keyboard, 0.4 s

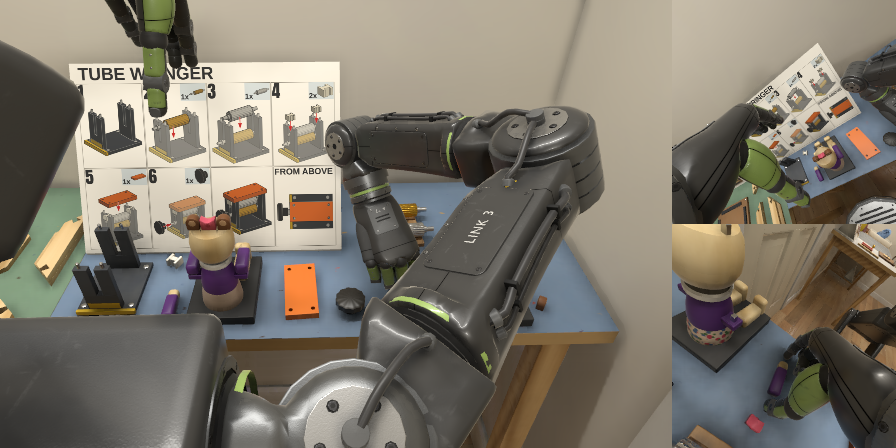R 107 528 528, 21 98 5, 24 0 -97, 43, tips 15 7 125, 15 86 125, 6 44 74, -10 40 66, -21 40 59. L -158 185 460, 0 100 0, 4 0 -100, 96, tips 15 12 123, 21 -106 124, 4 -106 125, -13 -107 122, -28 -104 102. Camera 546, 0 62 78, 100 0 0

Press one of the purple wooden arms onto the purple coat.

R> d1 f1 w1 x11 thumb 0 10 0 index 1 -11 0 middle 0 0 -2 ring 0 0 -2
